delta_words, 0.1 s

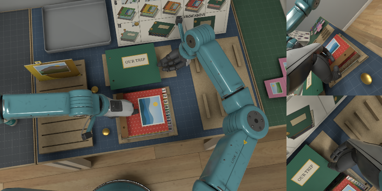R 72 940 406, -79 60 -13, 60 80 9, 15, tips 15 32 124, 21 62 125, 5 61 125. L -69 933 223, -3 100 8, -99 -1 -15, 9, tips 18 -30 107, 18 -62 108, 7 -45 64. Base. Camera 979, 0 95 30, 100 0 0

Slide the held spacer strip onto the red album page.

R right 0 close 1t500499500m500500500 L down 3 close 9t500497498i500505498m500500500
